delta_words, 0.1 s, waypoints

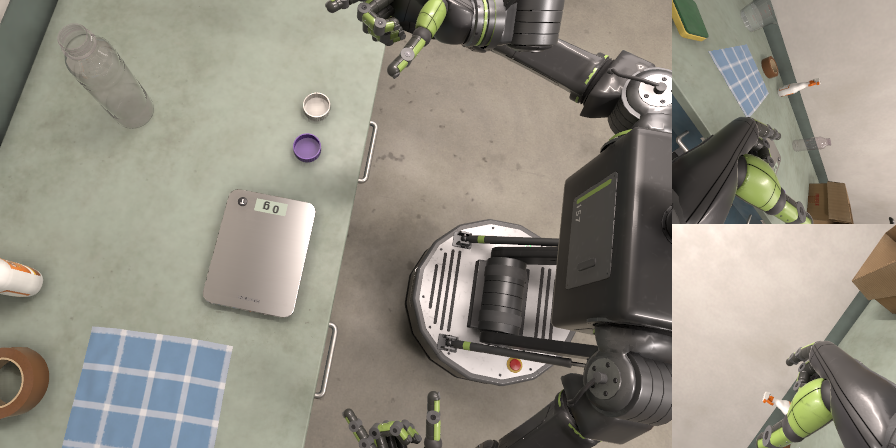R 34 524 363, -76 -10 -64, -64 0 77, 66, tips 15 -9 124, 15 101 125, 6 44 75, -10 41 66, -21 39 60. L 70 693 -70, -30 -16 94, 89 -40 21, 72, tips 15 12 123, 15 -105 124, 6 -44 74, -10 -39 69, -21 -38 62. Camera 935, 0 97 25, 100 0 0

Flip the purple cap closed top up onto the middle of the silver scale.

R left 20 down 72 away 13 tipaway 9 cw 3 tipright 14 close 21t500516502i500483501m500500498r500500498l500500498 L right 0 tipaway 0 close 1t500500500i500500500m500500500r500500499l500500499
